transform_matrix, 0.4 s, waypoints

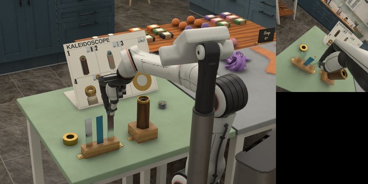R 528 -56 168, 0 0 -100, 97 -25 0, 0, tips 21 57 176, 23 76 178, 9 62 95, -14 58 85, -30 57 76. Camera -621 920 1043, 63 -62 -47, -69 -72 2
matrix: 0.252 0.968 0.000 0.528 0.968 -0.252 0.004 -0.056 0.004 -0.001 -1.000 0.168; gripper: 0.000; thumb: 0.021 0.057 0.176; index: 0.023 0.076 0.178; middle: 0.009 0.062 0.095; ring: -0.014 0.058 0.085; little: -0.030 0.057 0.076

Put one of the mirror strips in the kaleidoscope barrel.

matrix: 0.251 0.968 -0.001 0.528 0.968 -0.251 0.004 -0.057 0.003 -0.002 -1.000 0.204; thumb: 0.022 0.071 0.171; index: 0.026 0.061 0.172; middle: 0.009 0.063 0.090; ring: -0.014 0.060 0.080; little: -0.030 0.059 0.072
